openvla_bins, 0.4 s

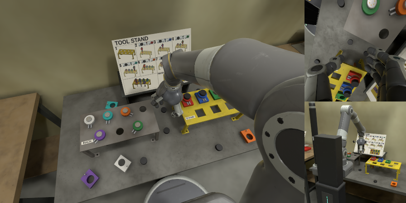R 74 31 696, -1 54 84, -62 -67 42, 64, tips 0 -44 176, 30 43 178, 0 43 178, -30 42 178. Base. Camera 839, 0 -54 -84

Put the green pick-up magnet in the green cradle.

80 148 114 126 157 168 108 128 128 128 128 128 128 128 128 128 128 128 128 128 128 128
